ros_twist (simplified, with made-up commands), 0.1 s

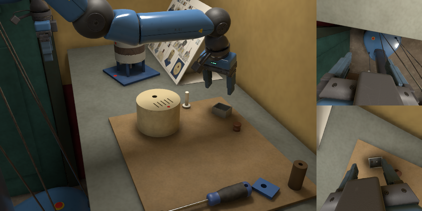R 668 -161 948, 22 17 -96, 61 -79 0, 66. L 161 211 977, 0 0 -100, 0 -100 0, 94. Base. Camera 246 -959 1406, 23 83 -51, 96 -28 -1

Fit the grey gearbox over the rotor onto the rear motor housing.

right_twist: {linear: {x: 0.016, y: -0.036, z: -0.089}, angular: {x: 0.05, y: -0.02, z: -0.13}}
right_gripper: {position: 0.066}
left_twist: {linear: {x: 0.000, y: 0.000, z: 0.000}, angular: {x: 0.00, y: 0.00, z: 0.00}}
left_gripper: {position: 0.094}
cmd_vel: {linear: {x: 0.000, y: 0.000}, angular: {z: 0.00}}
